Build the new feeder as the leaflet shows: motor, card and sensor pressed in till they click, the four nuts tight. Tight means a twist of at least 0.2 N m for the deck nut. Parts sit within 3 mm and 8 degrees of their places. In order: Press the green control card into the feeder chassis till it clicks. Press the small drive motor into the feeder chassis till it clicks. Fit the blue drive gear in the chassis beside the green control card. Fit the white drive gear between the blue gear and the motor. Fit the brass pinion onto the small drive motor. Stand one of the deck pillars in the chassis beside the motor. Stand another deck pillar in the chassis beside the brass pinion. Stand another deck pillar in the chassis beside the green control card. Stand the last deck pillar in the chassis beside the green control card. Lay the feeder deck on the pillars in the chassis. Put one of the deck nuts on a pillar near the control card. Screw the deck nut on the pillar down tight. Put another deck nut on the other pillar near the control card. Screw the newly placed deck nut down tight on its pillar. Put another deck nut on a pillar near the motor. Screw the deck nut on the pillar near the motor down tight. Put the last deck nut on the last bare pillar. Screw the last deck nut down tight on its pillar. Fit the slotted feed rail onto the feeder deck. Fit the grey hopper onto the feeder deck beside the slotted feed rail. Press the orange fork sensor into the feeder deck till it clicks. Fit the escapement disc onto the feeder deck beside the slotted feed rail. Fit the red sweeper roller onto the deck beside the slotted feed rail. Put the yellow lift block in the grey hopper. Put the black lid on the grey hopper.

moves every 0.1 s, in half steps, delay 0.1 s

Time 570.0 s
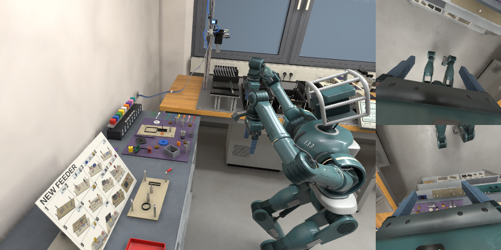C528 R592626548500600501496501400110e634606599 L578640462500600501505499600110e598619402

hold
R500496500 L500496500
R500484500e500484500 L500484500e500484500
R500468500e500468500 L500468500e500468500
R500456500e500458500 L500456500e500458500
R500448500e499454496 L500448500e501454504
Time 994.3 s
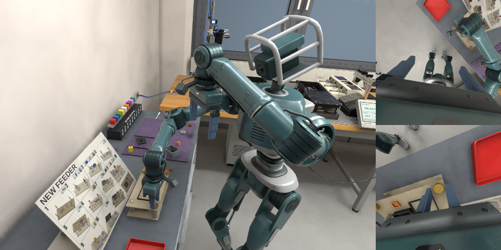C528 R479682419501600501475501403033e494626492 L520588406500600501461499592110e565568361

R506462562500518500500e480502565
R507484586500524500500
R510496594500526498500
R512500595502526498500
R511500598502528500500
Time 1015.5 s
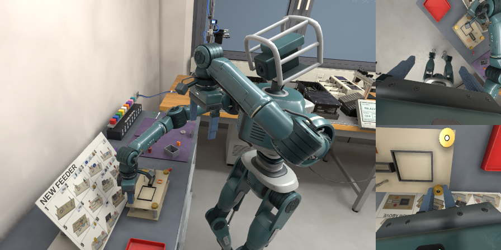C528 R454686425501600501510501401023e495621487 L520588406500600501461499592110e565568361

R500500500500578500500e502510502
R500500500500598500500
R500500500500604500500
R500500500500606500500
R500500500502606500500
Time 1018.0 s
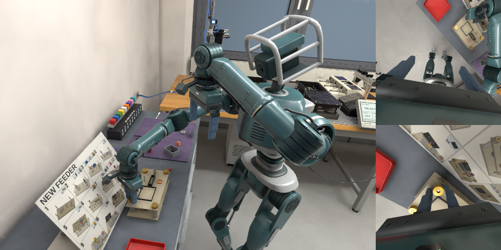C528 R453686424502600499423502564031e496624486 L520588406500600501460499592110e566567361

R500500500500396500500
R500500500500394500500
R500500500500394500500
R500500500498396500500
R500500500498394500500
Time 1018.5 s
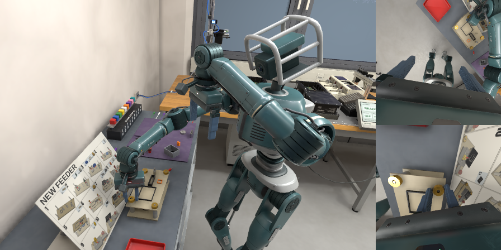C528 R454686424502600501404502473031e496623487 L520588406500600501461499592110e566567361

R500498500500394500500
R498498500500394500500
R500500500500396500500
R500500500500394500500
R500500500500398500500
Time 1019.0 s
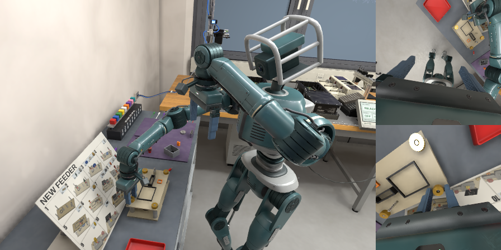C528 R455686425501600501469501405031e495622487 L520588406500600501461499592110e566567361

R500500500500430500500
R500500500500470500500
hold
R500500500500502500487
hold
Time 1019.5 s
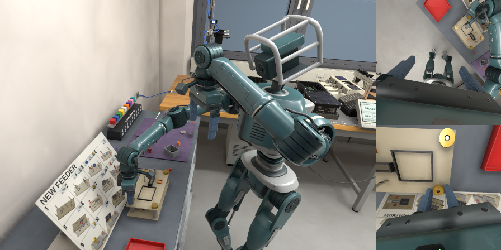C528 R454686425500600501511501401031e495621487 L520588406500600501461499592110e566567361

R500500500500500500500
hold
R500500498500502500500e502508500
R500500498500536500500
R500500498500578500500
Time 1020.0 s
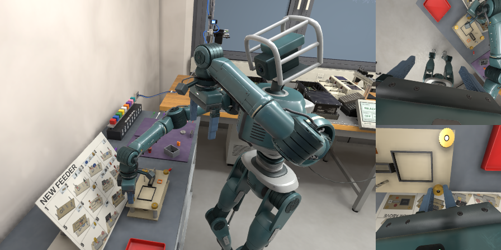C528 R454686425500600502507502400024e495622487 L520589406500600501461499592110e566568361

R500500498500600500500
R500500498500606500500
R500500498500606500500
R500500498500606500500
R500500498500606500500
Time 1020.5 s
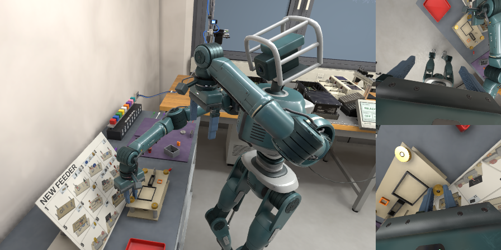C528 R454686425502600501425502434024e495623487 L520588406500600501461499592110e566568361

R500500498500606500500
R500500498500606500500
R500500498500606500500
R500500498500608500500
R500500498500606500500
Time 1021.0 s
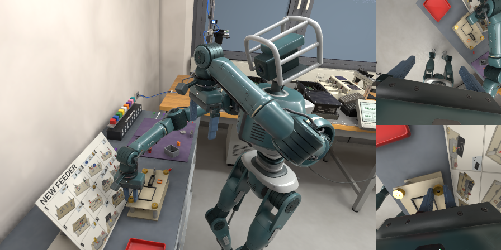C528 R454686424502600500403502526024e495623487 L520588406500600501461499592110e566568361

R500500498500606500500e506510497
R500500498500606500500
R500500498500608500500
R500500498500604500500
R500500498500570500500
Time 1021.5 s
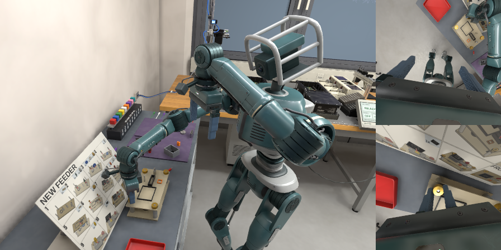C528 R453686424501600498469502595024e496625486 L520588406500600501461499592110e566567361

R500500498500530500500
hold
hold
R500500498500498500515
R500500498500498500507
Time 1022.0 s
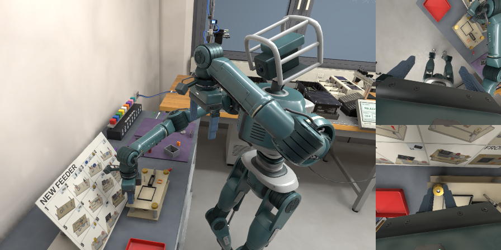C528 R453686425501600498490502600024e496626486 L520588406500600501461499592110e566567361

hold
hold
R500500502500498500500
R500500500500464500500
R500500500500424500500
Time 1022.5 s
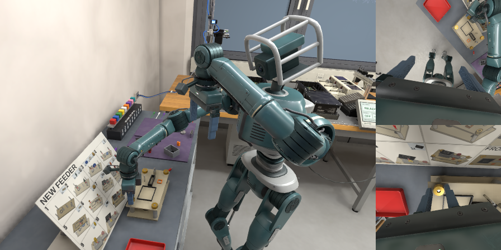C528 R453686424501600498486502599031e496626486 L520588406500600501461499592110e566567361

R500500500500400500500
R500500502500394500500
R500500500498394500500
R500500500498396500500
R500500500500394500500
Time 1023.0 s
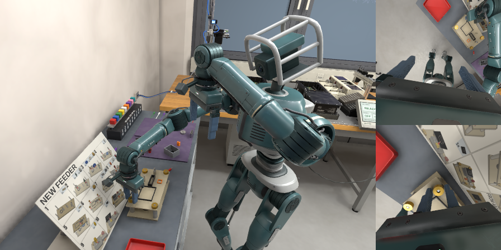C528 R454686424502600499413502548031e496624486 L520588406500600501461499592110e566567361

R500500500500396500500
R500500500498396500500
R500500502498394500500
R500500500500394500500
R500500500500394500500
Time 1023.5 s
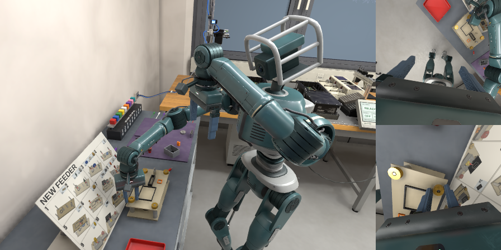C528 R454686424502600500411502455031e495623487 L520588406500600501461499592110e566567361

R500500500500394500500
R500500502500394500500
R500500502500396500500
R500500500498398500500e500504500
R500500500500428500500e502504500
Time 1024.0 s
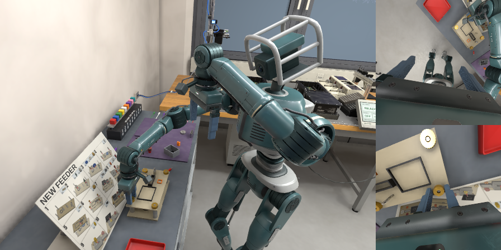C528 R455686425501600501488501401031e495622487 L520588406500600501461499592110e566567361

R500500500500470500500
hold
R500500500500500500487
R500500500
hold
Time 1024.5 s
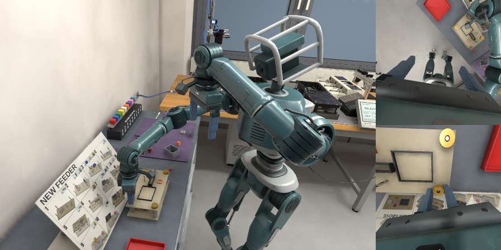C528 R455686425500600501511501401025e495622487 L520588406500600501461499592110e566567361

hold
R500500500500504500500
R500500500500536500500
R500500500500576500500
R500500500500600500500
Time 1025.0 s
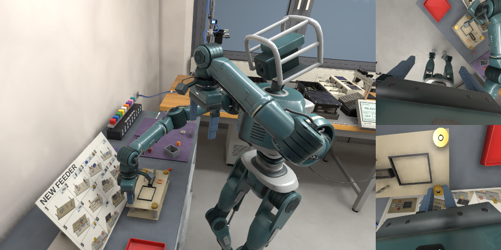C528 R455686425501600501492501400024e495622487 L520588406500600501461499592110e566567361

R500500500502604500500
R500500500502606500500
R500500500500606500500
R500500500500604500500
R500500500500604500500
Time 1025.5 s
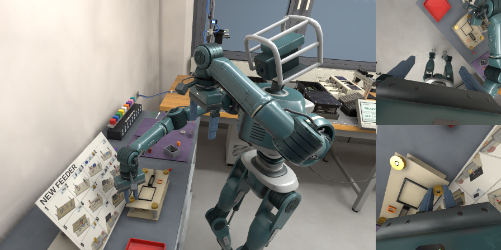C528 R454686424502600501413502451024e495623487 L520588406500600501461499592110e566567361

R500500502500606500500
R500500502500606500500
R500500502502606500500
R500500502502604498500
R500500502500606498500e504512497
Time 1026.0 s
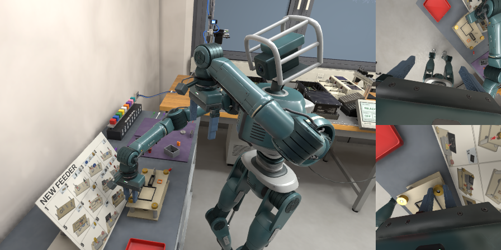C528 R453686424502600499410502544024e495624487 L520588406500600501461499592110e566567361

R500500502500608500500
R500500502502606500500
R500500502502604500515
R500500502502570500507
R502500500500528500500
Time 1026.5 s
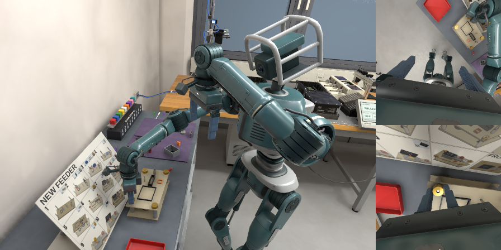C528 R453686425501600498484502599033e496626487 L520588406500600501461499592110e566567361

hold
R500500500500496500500
R500500500500462500500
R500500498500422500500
R500500498500400500500
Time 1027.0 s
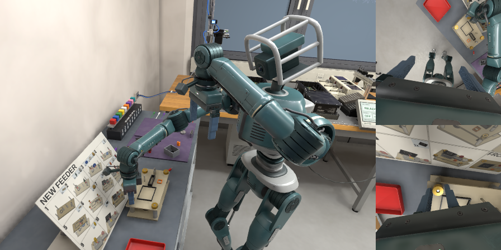C528 R453686425501600498471502596031e496626487 L520588406500600501461499592110e566567361

R500498500498398500500
R500500500498396500500
R500500500500394500500
R500500500500394500500
R500500500500394500500
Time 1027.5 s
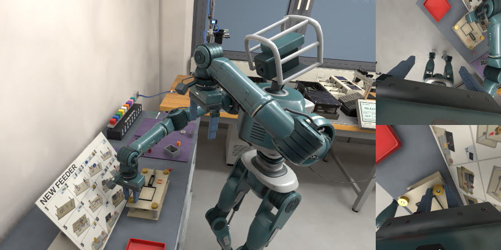C528 R454686424502600500405502531031e496624487 L520588406500600501461499592110e566567361

R500500500500394500500
R500500500498394500500
R500500500498396500500
R498500500500396500500
R500500500500394500500
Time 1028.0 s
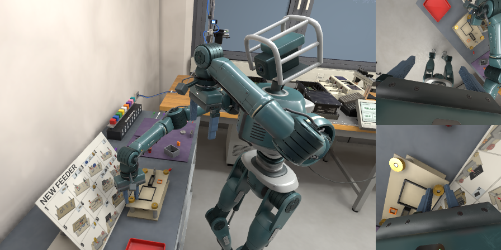C528 R454686424501600501422501438031e495623487 L520588406500600501461499592110e566567361

R500500500500394500500
R500500500500396500500
R500500500500398500500e500504500
R500500500500430500500
hold
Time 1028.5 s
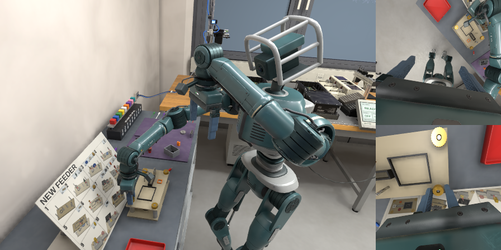C528 R455686425500600501505501400031e495622487 L520589406500600501460499592110e566568361

R498498500500496500500
R500500500500500500487
hold
hold
hold
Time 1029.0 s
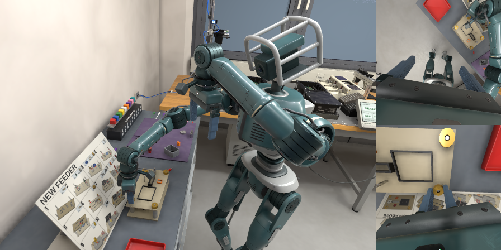C528 R454686425500600501510501401025e495622487 L520588406500600501461499592110e566568361

R500500500500504500500
R500500500500536500500
R500500500500576500500
R500500500500598500500
R500500500500604500500
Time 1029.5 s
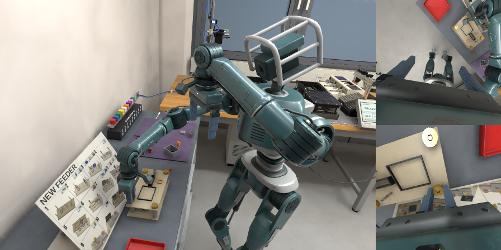C528 R454686425501600501473501404024e495622487 L520588406500600501461499592110e566568361

R500500500500604500500
R500500500500606500500
R500500500500606500500
R500500500500606500500
R500500500500606498500
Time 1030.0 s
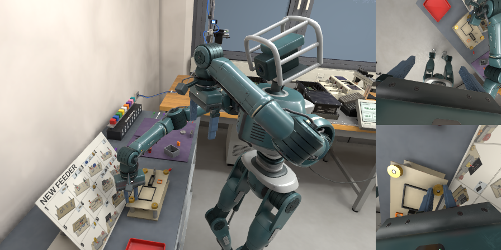C528 R454686424502600500405501468024e495623487 L520588406500600501461499592110e566568361

R500500500500606498500
R500500500502606500500
R500500500502606500500
R500500500500604500500e506510497
R500500500500606500500e506512499
